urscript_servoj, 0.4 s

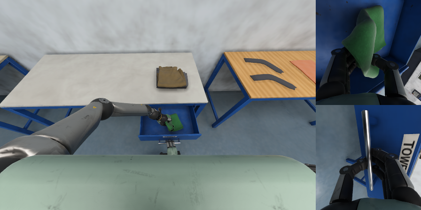R joints 12 17 -119 59 70 -36 66, 323 -95 649, 83 11 -54, 55 1 84, 0, tips 0 -2 142, 23 3 144, 0 9 147, -23 -2 142. L joints 56 7 -118 58 -17 2 -127, 484 -91 700, 8 -54 -84, 1 -84 55, 7, tips 0 3 140, 23 -20 148, 0 -22 148, -23 -21 148. Torso joints 851. Base. Head 0 58. Camera 124 -2 1563, 53 0 -85, 0 -100 0
servoj([0.2102, 0.2906, -2.0684, 1.0318, 1.2265, -0.6253, 1.1566]) # right
rq_move(255) # right
set_thumb([0.000, -0.002, 0.142]) # right
set_index([0.023, 0.003, 0.144]) # right
set_middle([0.000, 0.009, 0.147]) # right
set_ring([-0.023, -0.002, 0.142]) # right
servoj([0.9724, 0.1245, -2.0552, 1.0189, -0.2902, 0.0422, -2.2176]) # left
rq_move(241) # left
set_thumb([0.000, 0.003, 0.140]) # left
set_index([0.023, -0.020, 0.148]) # left
set_middle([0.000, -0.022, 0.148]) # left
set_ring([-0.023, -0.021, 0.148]) # left
set_torso([0.851])
set_base([0.000, 0.000, 0.0000])
set_head([0.0008, 1.0125])

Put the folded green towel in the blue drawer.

servoj([0.2115, 0.2922, -2.0703, 1.0482, 1.2376, -0.6286, 1.1443]) # right
set_thumb([0.000, 0.020, 0.127]) # right
set_index([0.023, -0.005, 0.140]) # right
set_middle([0.000, -0.009, 0.139]) # right
set_ring([-0.023, -0.006, 0.140]) # right
servoj([0.9488, 0.1540, -2.0705, 0.9934, -0.2487, 0.0832, -2.2543]) # left
rq_move(255) # left
set_thumb([0.000, -0.012, 0.130]) # left
set_index([0.023, -0.015, 0.147]) # left
set_middle([0.000, -0.005, 0.143]) # left
set_ring([-0.023, -0.014, 0.147]) # left
set_base([0.000, 0.000, -0.0003])
